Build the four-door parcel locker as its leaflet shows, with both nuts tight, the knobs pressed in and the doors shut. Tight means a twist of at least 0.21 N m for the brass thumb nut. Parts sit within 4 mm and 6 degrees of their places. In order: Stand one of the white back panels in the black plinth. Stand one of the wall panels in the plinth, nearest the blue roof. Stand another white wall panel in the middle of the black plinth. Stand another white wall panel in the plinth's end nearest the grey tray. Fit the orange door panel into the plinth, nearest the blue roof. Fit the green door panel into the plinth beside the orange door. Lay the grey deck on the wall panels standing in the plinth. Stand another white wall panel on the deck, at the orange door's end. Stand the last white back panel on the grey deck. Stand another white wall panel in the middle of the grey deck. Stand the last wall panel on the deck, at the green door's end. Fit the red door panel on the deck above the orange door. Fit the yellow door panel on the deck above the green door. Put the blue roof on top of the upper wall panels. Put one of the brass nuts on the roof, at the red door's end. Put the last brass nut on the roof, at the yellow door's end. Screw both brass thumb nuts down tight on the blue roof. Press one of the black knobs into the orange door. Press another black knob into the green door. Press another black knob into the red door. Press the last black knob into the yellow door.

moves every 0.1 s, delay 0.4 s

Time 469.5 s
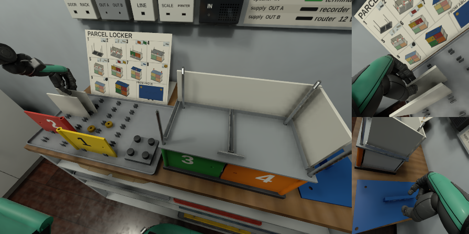C548 R621570297500600500430500572016t515525625i515569625m506543574r490540566l479539559e624534201 L388590374500600500471500404006t516465625i521444626m504445626r487443622l472442610e376534268 E515540

Lt501485494i500505497r500503499
Lt501486495i500507497r501502499
L500497500i499510497m500504499r501502499l501501500
L500489500t500487496
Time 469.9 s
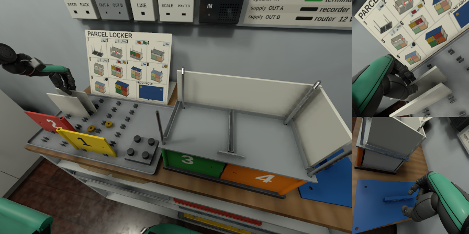C548 R621570297500600500430500572016t515525625i515569625m506543574r490540566l479539559e624534201 L388590374500600500471500404003t515464625i521446626m504447626r487449622l472449609e376534268 E515540

L500478500
L500466500
L500456501
L500448502
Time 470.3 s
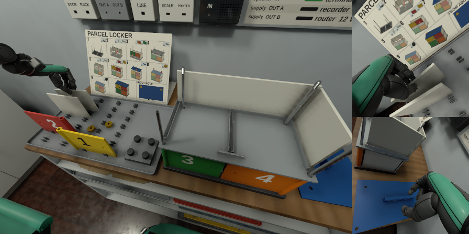C548 R621570297500600500430500572016t515525625i515569625m506543574r490540566l479539559e624534201 L388589374500600500471500404001t516463624i521445626m504447625r488450622l472450609e376534267 E515540

L501444501
L508444498
L518447493499503500500
L530455489500509500500
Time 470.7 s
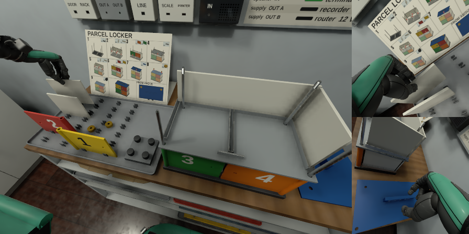C548 R621570297500600500430500572016t515525625i515569625m506543574r490540566l479539559e624534201 L388575374500600501471501404001t516463625i521446626m504448626r488451622l473451609e376533268 E515540

L539464485500515500500
L546474482500518500500
L549479479500518500500
L551483479500518499500
